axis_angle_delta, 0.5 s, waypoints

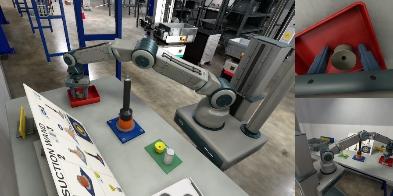R 604 -426 19, -1 0 -100, 93 -36 0, 54. Base. Camera 674 352 569, -44 -68 -59, -87 47 11

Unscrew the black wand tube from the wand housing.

position: 0.0 1.2 8.3; rotation: -0.01 0.00 -1.00 7.2; gripper: 6.6
base: 0.0 0.0 0.0
